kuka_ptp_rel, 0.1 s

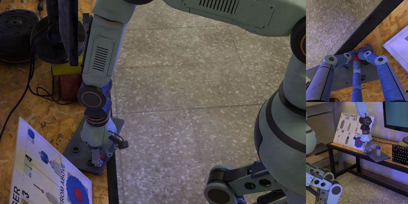R joints -3 62 95 -2 13 -30, 442 25 29, 0 0 -100, 83 56 0, 8, tips 0 -14 147, 10 5 146, -9 5 146. Torso joints 192. Camera 87 908 1102, 17 -72 -67, -97 -25 2

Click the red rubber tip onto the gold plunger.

PTP_REL {A1 0.12, A2 -0.98, A3 0.82, A4 0.13, A5 0.14, A6 -0.24}
GRIP(0.0)
